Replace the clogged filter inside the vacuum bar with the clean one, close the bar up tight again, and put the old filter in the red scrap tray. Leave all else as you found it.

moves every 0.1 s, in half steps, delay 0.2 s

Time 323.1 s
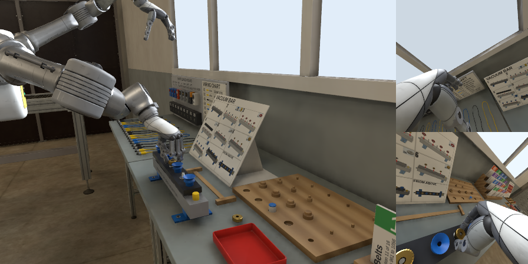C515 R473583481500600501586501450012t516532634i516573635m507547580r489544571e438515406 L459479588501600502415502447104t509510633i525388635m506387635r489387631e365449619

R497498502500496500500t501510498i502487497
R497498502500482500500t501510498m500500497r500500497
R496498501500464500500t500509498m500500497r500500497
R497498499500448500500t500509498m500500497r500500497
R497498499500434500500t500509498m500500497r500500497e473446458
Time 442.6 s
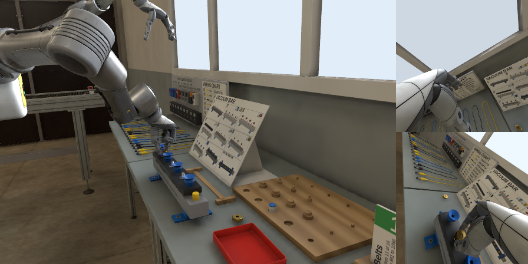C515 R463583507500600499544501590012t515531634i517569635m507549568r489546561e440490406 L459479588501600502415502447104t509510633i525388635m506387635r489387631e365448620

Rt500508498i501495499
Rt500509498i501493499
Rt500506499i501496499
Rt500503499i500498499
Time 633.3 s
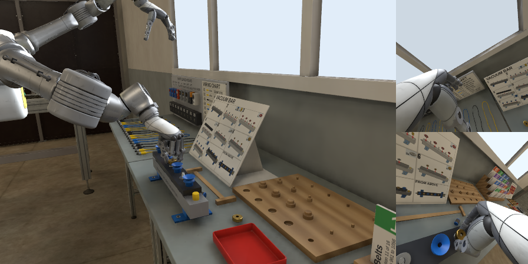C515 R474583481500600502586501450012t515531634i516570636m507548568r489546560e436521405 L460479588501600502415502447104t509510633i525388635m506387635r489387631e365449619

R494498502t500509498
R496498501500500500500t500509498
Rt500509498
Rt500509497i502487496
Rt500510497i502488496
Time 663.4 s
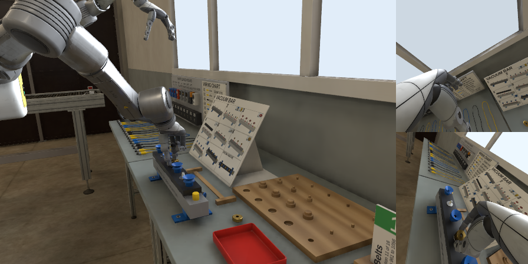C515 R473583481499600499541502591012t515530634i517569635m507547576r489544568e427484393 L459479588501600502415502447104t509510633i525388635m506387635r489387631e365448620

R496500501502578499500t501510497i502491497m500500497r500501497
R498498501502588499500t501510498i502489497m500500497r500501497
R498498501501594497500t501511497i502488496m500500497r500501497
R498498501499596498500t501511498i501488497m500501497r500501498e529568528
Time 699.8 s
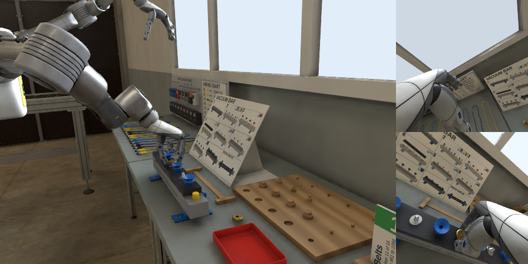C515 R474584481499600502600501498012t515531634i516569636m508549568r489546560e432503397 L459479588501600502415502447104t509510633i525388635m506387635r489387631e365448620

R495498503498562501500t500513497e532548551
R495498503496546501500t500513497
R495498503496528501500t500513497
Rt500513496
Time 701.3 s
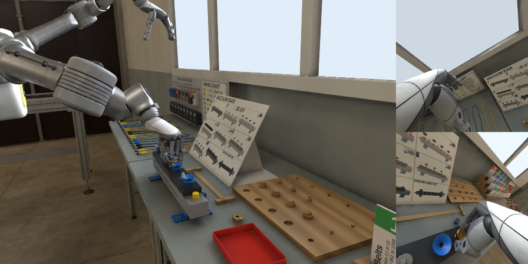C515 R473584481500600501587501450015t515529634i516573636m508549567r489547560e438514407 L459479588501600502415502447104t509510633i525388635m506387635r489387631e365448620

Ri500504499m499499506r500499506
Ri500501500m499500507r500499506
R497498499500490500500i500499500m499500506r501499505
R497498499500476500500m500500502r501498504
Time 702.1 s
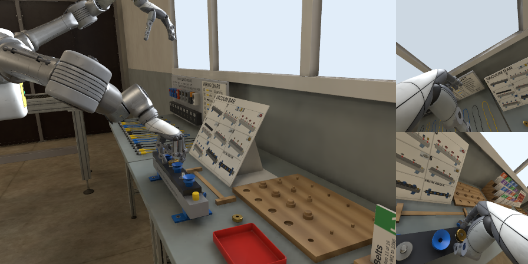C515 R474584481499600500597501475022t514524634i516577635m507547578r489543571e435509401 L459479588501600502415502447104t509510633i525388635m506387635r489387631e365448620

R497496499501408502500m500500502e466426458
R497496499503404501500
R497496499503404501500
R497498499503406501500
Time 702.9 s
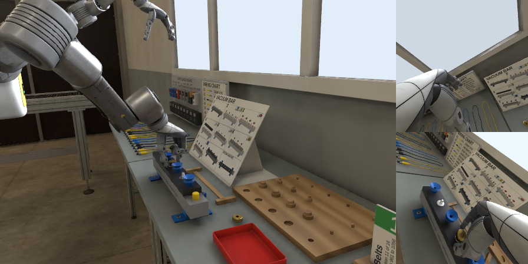C515 R473584481499600498555502583022t514524634i516577635m507547580r489543571e427486392 L459479588501600502415502447104t509510633i525388635m506387635r489387631e365448620

R498496501503472501500
R496496501
hold
hold
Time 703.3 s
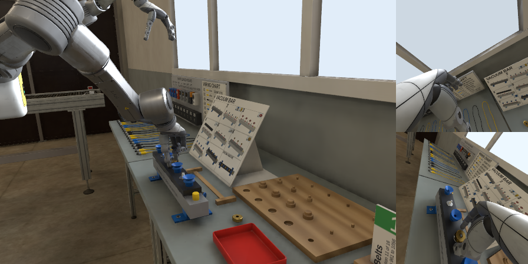C515 R473584481499600500535500594022t514524634i516577635m507547580r489543571e429481395 L459479588501600502415502447104t509510633i525388635m506387635r489387631e365448620

hold
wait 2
R497500502
hold
hold
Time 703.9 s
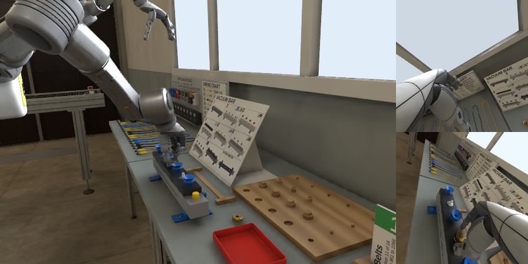C515 R473584481499600500535501594022t514524634i516577635m507547580r489543571e429481395 L459479588501600502415502447104t509510633i525388635m506387635r489387631e365448620

hold
Rt500501500i500498500
Rt500504500i500496500
Ri500496500
Ri500496500
Rt500503500i500496500
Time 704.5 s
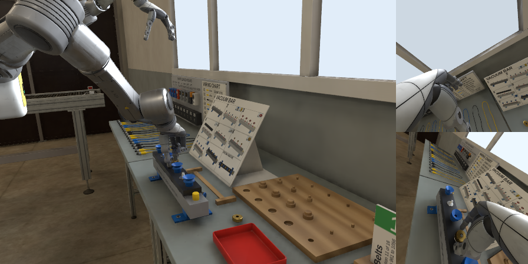C515 R473584481499600500535501594017t515527634i516574635m507547580r489543571e429481395 L459479588501600502415502447104t509510633i525388635m506387635r489387631e365448620

Ri500496500
Rt500499500i500495500
Ri500495500
Ri500497500
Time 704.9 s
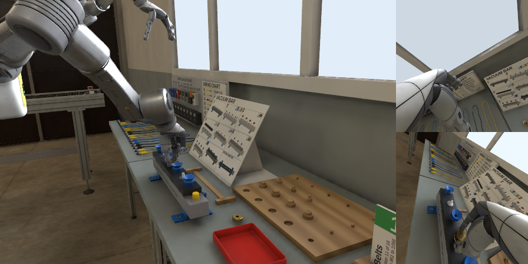C515 R473584481499600500535501594014t515528634i516570636m507547580r489543571e429481395 L459479588501600502415502447104t509510633i525388635m506387635r489387631e365448620

Rt500505499i500496498m500500499
R496498501t501511498i501491497m500500497r500500497
Rt501515497i502487496m500500496
R496498501500504500500t501514497r500500497
R496498501500516500500t501513497i502487496m500500497r500500497
R496498501498532501500t501513497m500500497r500500497
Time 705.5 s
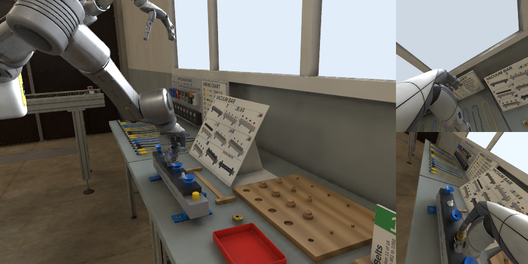C515 R473584481499600500535501594012t515529634i517568635m507547577r489543569e429482395 L459479588501600502415502447104t509510633i525388635m506387635r489387631e365448620

R494500502497550499500t501513497i502487496m500500497r500500497
R494500502499566498500t501513497m500500497r500501497
R496498501502580499500t501513497m500500497r500501497e497542495
R496498501502590499500t501513497m500500497r500501497
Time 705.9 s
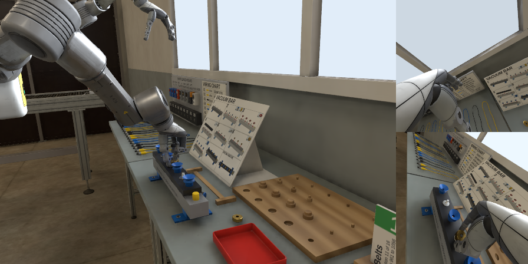C515 R473584481498600498558502581012t515529634i517568635m507547574r489543565e427488392 L459479588501600502415502447104t509510633i525388635m506387635r489387631e365448620

R494498502501596497500t500512497m500500497
R494498502499596498500t500512497m500500497r500501498
R494498502500594500500t500512497m500501498
R495498503500590500500t500512497m500501498r500502499
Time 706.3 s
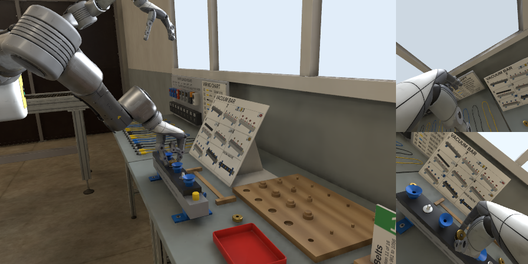C515 R473584481499600501595501531011t515530634i516569635m507547570r489545562e429498394 L459479588501600502415502447104t509510633i525388635m506387635r489387631e365449619

R493498505497582499500t500512497e541566556
R492498503496570501500t500511497
R495498503496554501500t500511497
R495498503497538499500t500511497
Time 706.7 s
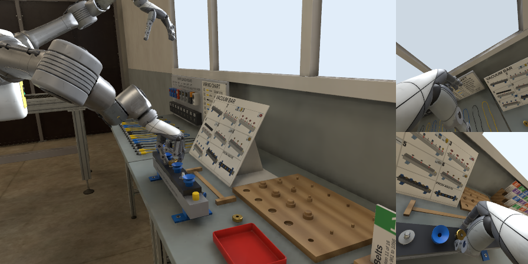C515 R474584481499600502596501471012t515531634i516569635m507548568r489547560e436510403 L460479588501600502415502447104t509510633i525388635m506387635r489387631e365448620

R495498503498520501500t499510497
R495498503498508501500t499511497
Rt499510497
Rt499510497
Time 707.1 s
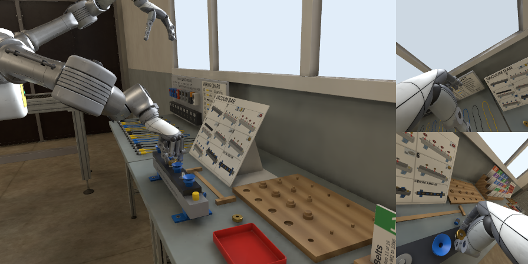C515 R474584481500600502586501450011t515531634i516569635m507548567r489547560e438514407 L459479588501600502415502447104t509510633i525388635m506387635r489387631e365448620

R497498502500500500500t499510497
Rt499511497
Rt499511497i502484495
Rt499511497
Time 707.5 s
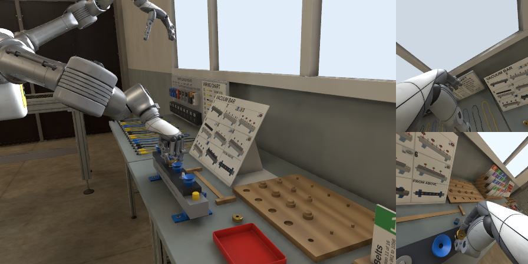C515 R474584481500600502586501449012t515531634i516569635m507548567r489547560e438514407 L459479588501600502415502447104t509510633i525388635m506387635r489387631e365448620

Rt499508498i502488497
Rt500503499i501496499
Rt500499500i500501500
hold
Rt500499500i500501500
R497498499t500499500
Rt499497500i500502500
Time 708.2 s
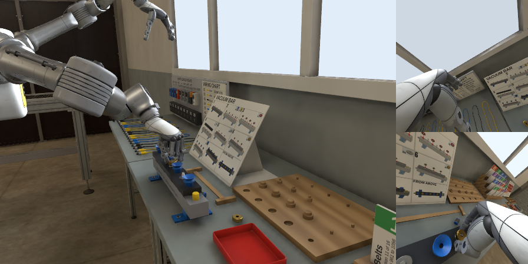C515 R474584481500600501586501449014t515530634i516572636m507548567r489547560e438514407 L459479588501600502415502447104t509510633i525388635m506387635r489387631e365448620

Rt499495500i500506499m500499504r500499503
Rt499496500m500499506r500499506
Ri500503500m500500508r500499506
R497498499500498500500m500500507r500499506
R496498501500486500500m500500506r500498505
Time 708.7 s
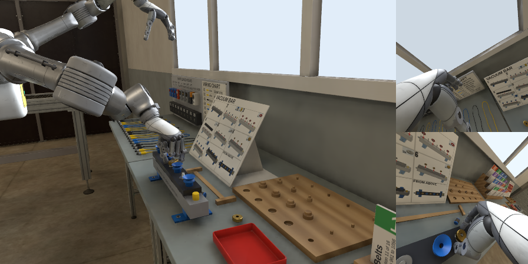C515 R474584481500600501586501449021t514525634i516577635m507547572r489546565e438514407 L459479588501600502415502447104t509510633i525388635m506387635r489387631e365448620

R494498502500470500500m500500502r500498504
R494498502500450500500m500500502
R496496501500436500500
R497496499500424500500
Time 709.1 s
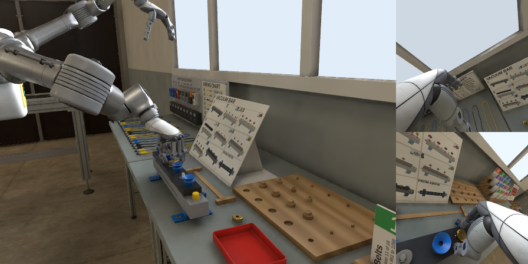C515 R473584481499600501592501462021t514525634i516577636m507547578r489543571e436511403 L459479588501600502415502447104t509510633i525388635m506387635r489387631e365448620

R498496501502414499500m499500501
R498498501503406501500e467426459
R497496499503404501500
R497496499503404501500
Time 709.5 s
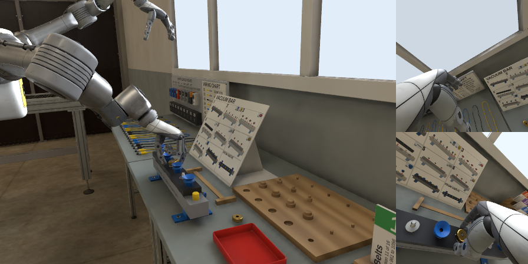C515 R473584482499600499599501516021t514525634i516577636m507547580r489543571e430499394 L459479588501600502415502447104t509510633i525388635m506387635r489387631e365448620

R497496499503408501500
R499496498503416501500
R499496498503426501500
R498496501503442501500
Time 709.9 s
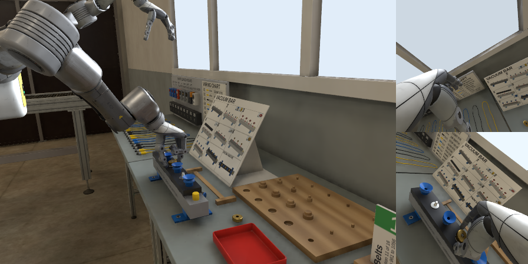C515 R473584481499600498568502574022t514525634i516578636m506547580r489543571e427488392 L459479588501600502415502447104t509510633i525388635m506387635r489387631e365448620

R498496501503460501500i500499500
R497496502501478502500
R496496501500492500500
hold
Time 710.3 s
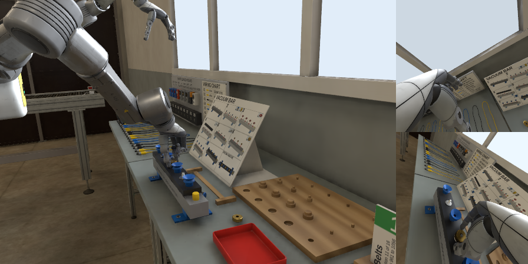C515 R473584481499600500536501593021t514525634i516577636m506547580r489543571e429481395 L459479588501600502415502447104t509510633i525388635m506387635r489387631e365448620

hold
Ri500498500
Rt501503501i500495500
Ri500495500
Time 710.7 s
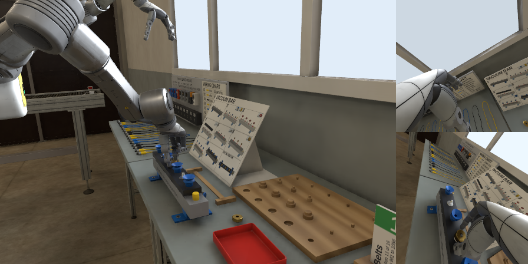C515 R473584481499600500535501594021t514525634i516577636m506547580r489543571e429481395 L459479588501600502415502447104t509510633i525388635m506387635r489387631e365448620

Rt501504501i500494500
Rt501505500i500494500
Rt500501500i500494500
Ri500494500
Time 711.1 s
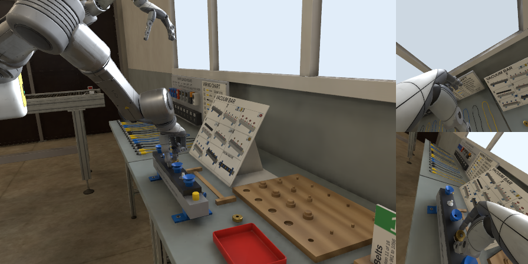C515 R473584481499600499535501594015t515528635i517570636m506547580r489543571e430481395 L459479588501600502415502447104t509510633i525388635m506387635r489387631e365448620

Rt501507498i501494498
Rt501513497i501490496m500500497r500501497
Rt502518496i502486495r500500497
R496498501500502500500t502517496m500500496r500500497
R496498501500514500500t501516496m500500497r500500497
R497498502500528500500t501515496m500500497r500500497
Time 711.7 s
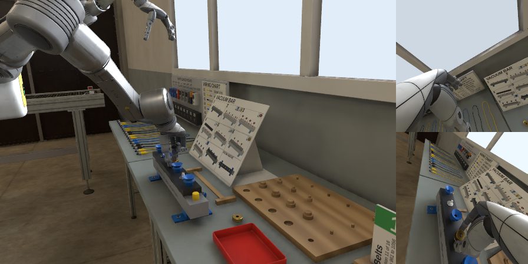C515 R473584481499600499535501594012t515530634i517568635m506547577r489544568e429481395 L459479588501600502415502447104t509510633i525388635m506387635r489387631e365448620

R496500501500548500500t501515496m500500497r500500497
R494500502500562500500t501515496m500500497r500501497
R494498502499578498500t501515496m500500497r500501497
R496498501501588497500t501515496m500500497r500501497e506546501
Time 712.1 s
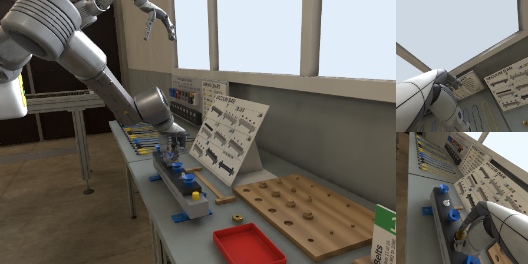C515 R473584481498600499557502582012t515530634i517568635m507548574r489544565e427487392 L459479588501600502415502447104t509510633i525388635m506387635r489387631e365448620

R496498501501594497500t501515496m500500497
R496498501500596500500t501514496m500500497r500501498
R494498502500596500500t501514496m500501498
R494498502497592499500t501514496m500501498r500502499e542572551
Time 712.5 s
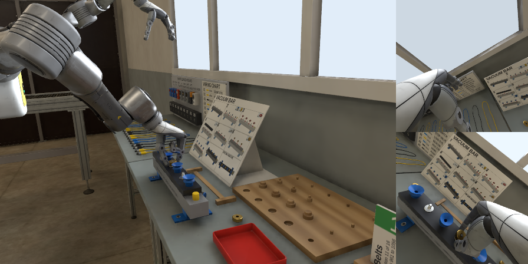C515 R473584481499600501594501534011t515530634i517568636m507548570r489545561e429497393 L459479588501600502415502447104t509510633i525388635m506387635r489387631e365448620

R494500499496584501500t501513496i502485495
R495500496496574501500t500512497
R494498495496558501500t500511497
R493498493496544501500t500510498
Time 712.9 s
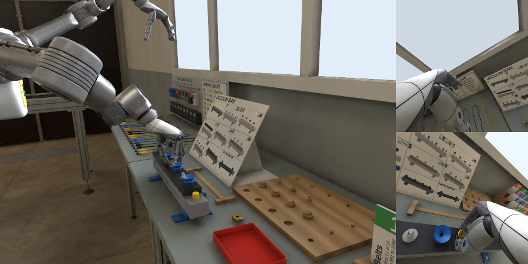C515 R474584482499600503596502474009t516533633i518568635m507549568r489547560e436510403 L460479588501600502415502447104t509510633i525388635m506387635r489387631e365448620

R493498493496524501500t500509498
R494496499500494500500t500510498
Rt500510497
Rt500510497
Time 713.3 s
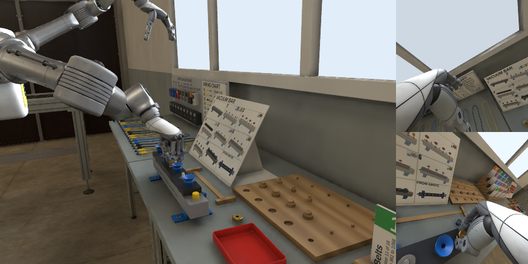C515 R474584483500600502587501451008t516534634i518567635m507549567r489547560e438514406 L460479588501600502415502447104t509510633i525388635m506387635r489387631e365448620

Rt500510497
Rt500510497
R496496501500500500500t500510497
Rt500509497
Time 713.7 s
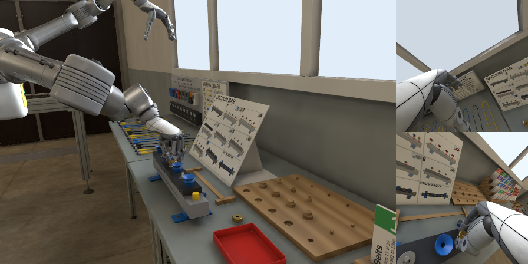C515 R474584483500600503590501456008t516534634i518567635m507549567r489547560e437513406 L460479588501600502415502447104t509510633i525388635m506387635r489387631e365448620

Rt500509497
Rt500509497
R496498501500500500500t500509498
Rt500509498
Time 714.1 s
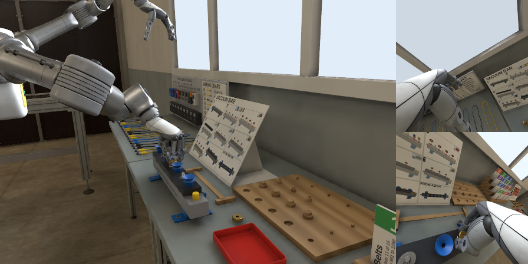C515 R474584483501600504590501456007t516534633i518566635m507549567r489547560e437513406 L460479588501600502415502447104t509510633i525388635m506387635r489387631e365448620

R496496501t500509498
Rt500509498
R497498499500500500500t500509497
Rt499509497
Rt500511497i502486496
Rt500511497
R496496501t500511497
Rt500506499i500493498
